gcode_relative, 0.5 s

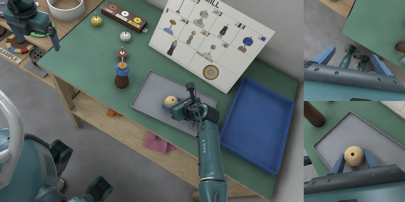R 573 -191 24, 24 60 -77, 93 -37 0, 55. L 382 268 173, 0 0 -100, 42 -91 0, 110. Base. Camera 161 -258 762, 44 16 -88, 59 -80 15

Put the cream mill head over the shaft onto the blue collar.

T1 G91 G1 X-2.3 Y12.7 Z37.5 A0.0 B0.0 C0.0 S47.7
